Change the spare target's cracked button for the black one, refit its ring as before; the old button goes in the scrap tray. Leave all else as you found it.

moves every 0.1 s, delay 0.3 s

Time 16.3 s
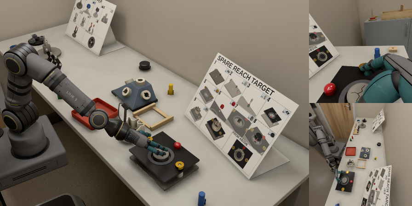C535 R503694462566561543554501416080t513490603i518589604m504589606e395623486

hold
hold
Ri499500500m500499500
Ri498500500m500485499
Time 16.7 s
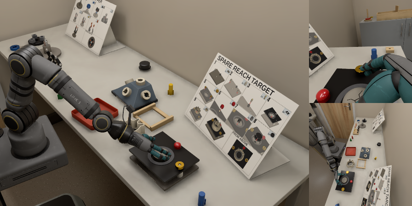C535 R505695459568562540551500414080t513490603i518589604m504589606e398625486

Ri496500500m500462488
Ri496500500m501452468
Ri497500500m502465462
Ri498500500m501483472
hold
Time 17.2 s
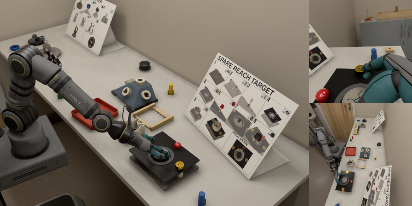C535 R505695459568562540551500414078t513490603i516589604m503573604e398625486

Rm500498494
Rm500500495
R501505500t500505501i500495501
R501514499499501500500t500510501i500490501
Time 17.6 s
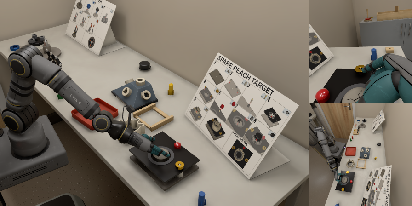C535 R505695459568562540551500414060t513490603i513588604m505537568e398625486

R501520499t500506502i500493502
R501520500t500502500i500498500
R501514500t500505500i500495500
R500509500t500509499i500490499
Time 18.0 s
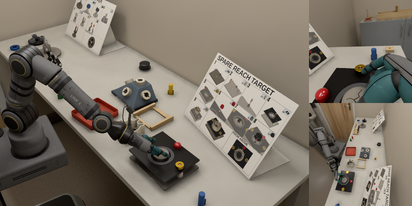C535 R505697459568562540551500414053t513494604i513583605m505537562e399625486

Rt500510499i500490499
Rt500509500i500496500
Rt500504500i500495500
Ri500494500
